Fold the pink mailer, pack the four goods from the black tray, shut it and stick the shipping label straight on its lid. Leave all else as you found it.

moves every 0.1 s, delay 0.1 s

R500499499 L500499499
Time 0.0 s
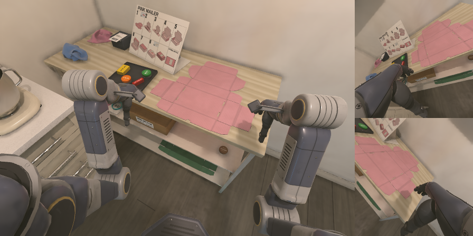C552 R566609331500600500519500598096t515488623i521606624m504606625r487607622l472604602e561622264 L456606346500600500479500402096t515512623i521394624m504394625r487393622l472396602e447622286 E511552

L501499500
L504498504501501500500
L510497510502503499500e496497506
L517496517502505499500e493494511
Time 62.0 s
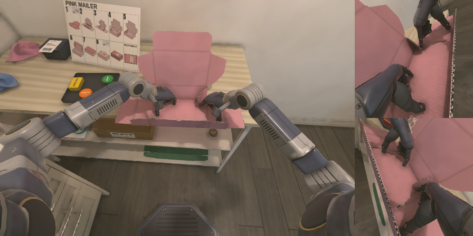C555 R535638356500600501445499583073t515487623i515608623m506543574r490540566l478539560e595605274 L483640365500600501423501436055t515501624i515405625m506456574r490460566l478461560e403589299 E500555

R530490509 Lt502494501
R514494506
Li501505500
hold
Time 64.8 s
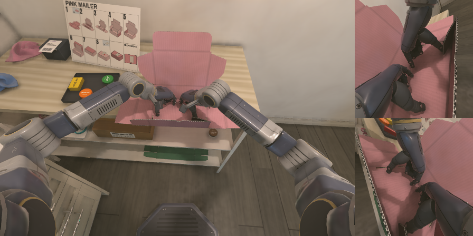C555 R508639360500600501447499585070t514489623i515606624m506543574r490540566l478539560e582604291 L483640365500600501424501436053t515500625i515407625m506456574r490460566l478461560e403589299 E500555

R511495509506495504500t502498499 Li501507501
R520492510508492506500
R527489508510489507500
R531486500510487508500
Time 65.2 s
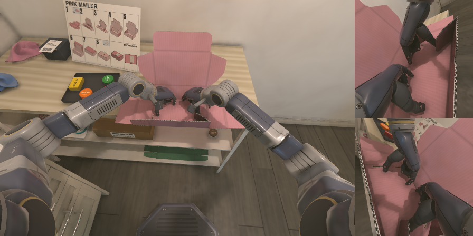C555 R512637364494600508442490581072t516487623i515606624m506543574r490540566l478539560e586604286 L483640365501600501424501436053t515500624i515407625m506456574r490460566l478461560e403589299 E500555

R532484492509486508500t499501501e524500469
R532480484508487508500e522500468
R531475479507488507500
R529468478505490507500
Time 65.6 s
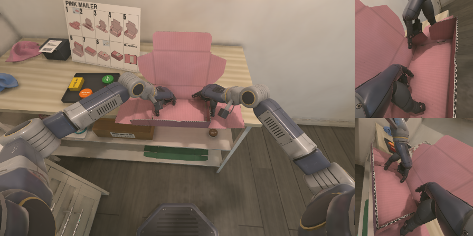C555 R526629361480596520430472565071t516488623i515606624m506543574r490540566l478539560e596605273 L483640365501600501424501436053t515500624i515407625m506456574r490460566l478461560e403589299 E500555

R526465481504492506500
R516477488
R505492496 Lt500489501
hold
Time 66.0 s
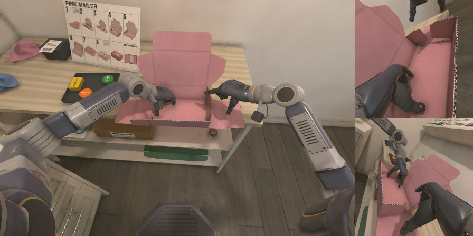C555 R536617354470592524426462555071t515488623i515606624m506543574r490540566l478539560e600605263 L483640366501600501424501435053t515500624i515407625m506456574r490460566l478461560e403589299 E500555

Li500507501
Lt500488501
hold
R500501500 Li501506501
R501501500 Lt501488501
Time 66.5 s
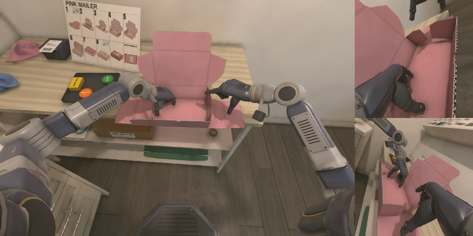C555 R536616354470593523426462555071t515488623i515606624m506543574r490540566l478539560e600605264 L483640365501600501424501436053t515500624i514407626m506456574r490460566l478461560e403589299 E500555

hold
hold
hold
R513504493500495501500t500510501i500492502
R526507486501490502500t500513501i500489502 Li501506501
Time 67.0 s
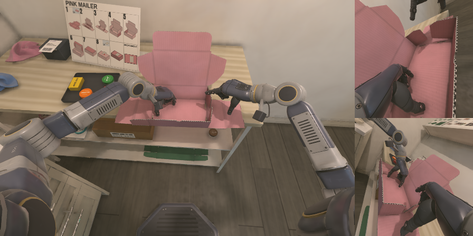C555 R536617354470593523426462555071t515488623i515606624m506543574r490540566l478539560e600605264 L483640366501600501424501436053t515500624i515407626m506456574r490460566l478461560e403589299 E500555

R531507483502489503500t500514501i500489501e503501483
R530508482501489502500i500488495
R527513481501488501500i500489491
R523519481500486501500i500490487
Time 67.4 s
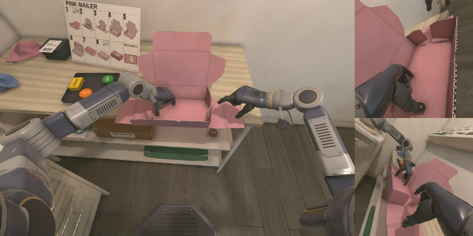C555 R548620347464591520419459542048t516504626i515591625m506543574r490540566l478539560e601606257 L483640366501600501424501436053t515500624i515407626m506456574r490460566l478461560e403589299 E500555

R519524480500485501500t500504494i500496492 Li501505500
R515525481500486500500t500509487i500497493
R508516488499492500500t500511491i500498500l501500499
R502506496499497500500t500512500i501489496m500500498r500500498l501500498
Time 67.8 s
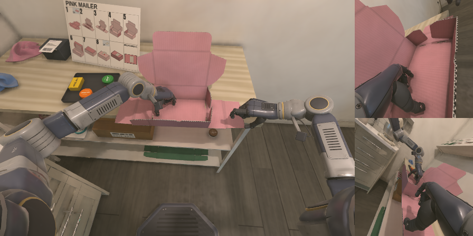C555 R557629338459590513413457524039t516509620i515581613m506543574r490540566l478539560e600607254 L483640366501600501424501435053t515500624i515407625m506456574r490460566l478461560e403589299 E500555

Rt499498500i500500499m501500500r500500499l501500500 Lt501487502
Rt500499495i500502500
R500502501t500504496i500498501m500500499r500500499l500500499
R503517501500500499500t500499494i500502500m500500501r500500501l500500501e500500501 Lt501488501
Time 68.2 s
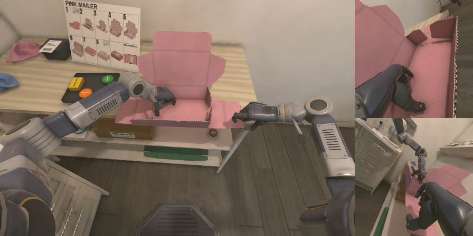C555 R558631337458590511412457522032t516514616i516578611m507543574r490540565l479539559e600607254 L483640366500600500424500435053t515500625i515407625m506456574r490460566l478461560e403589299 E500555

R505532501t500502501i501496498m499500499r500501500l500500499
R503535502t499495498i499504499m500500501r500500501l500500501 Lt501488500
R499529503t499498498
R498517511t500498497
